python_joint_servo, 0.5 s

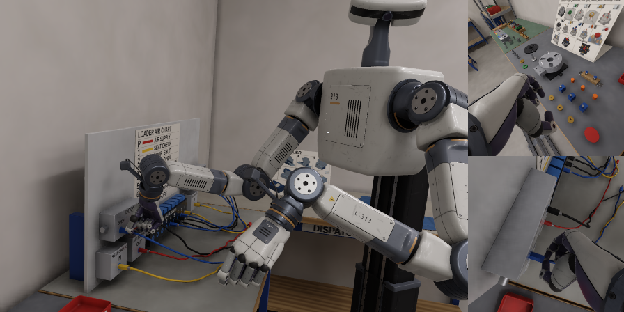R joints 34 2 -8 70 -13 -102 144, 634 -257 153, 52 10 -85, -59 -68 -43, 0, tips 17 38 106, 19 52 108, 6 45 63, -10 43 55, -22 42 50. L joints 14 32 -28 120 7 -84 79, 521 199 230, 21 -30 -93, -82 -57 0, 18, tips 17 -24 106, 17 -70 107, 6 -44 74, -10 -40 66, -22 -39 60. Torso joints 937. Base. Camera 804 788 574, -41 -90 -16, -91 41 7
right.servo_j([0.589, 0.037, -0.148, 1.216, -0.233, -1.772, 2.516])
right.gripper.move(0.000)
right.move_thumb(0.017, 0.038, 0.106)
right.move_index(0.019, 0.052, 0.108)
right.move_middle(0.006, 0.045, 0.063)
right.move_ring(-0.010, 0.043, 0.055)
right.move_little(-0.022, 0.042, 0.050)
left.servo_j([0.242, 0.560, -0.494, 2.097, 0.114, -1.472, 1.374])
left.gripper.move(0.018)
left.move_thumb(0.017, -0.024, 0.106)
left.move_index(0.017, -0.070, 0.107)
left.move_middle(0.006, -0.044, 0.074)
left.move_ring(-0.010, -0.040, 0.066)
left.move_little(-0.022, -0.039, 0.060)
torso.move(0.937)
base.move(0.000, 0.000, 0.000)

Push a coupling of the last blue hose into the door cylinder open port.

right.servo_j([0.576, 0.034, -0.148, 1.241, -0.240, -1.779, 2.516])
right.move_thumb(0.020, 0.057, 0.094)
right.move_index(0.023, 0.034, 0.094)
right.move_ring(-0.010, 0.043, 0.056)
right.move_little(-0.021, 0.041, 0.051)
left.servo_j([0.244, 0.559, -0.495, 2.095, 0.113, -1.473, 1.374])
left.gripper.move(0.019)
left.move_thumb(0.017, -0.023, 0.106)
left.move_ring(-0.010, -0.040, 0.065)
